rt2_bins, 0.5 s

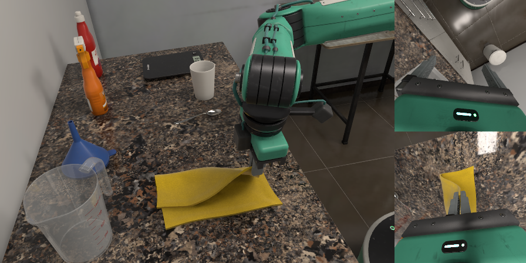R 559 -506 90, -13 -14 -98, 69 70 -19, 4. L 564 -109 271, 0 0 -100, 0 100 0, 110. Camera 977 -306 532, -62 -50 -61, -57 81 -8

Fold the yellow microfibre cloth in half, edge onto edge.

0 123 135 125 126 129 128 239 128 128 128 128 128 128 0
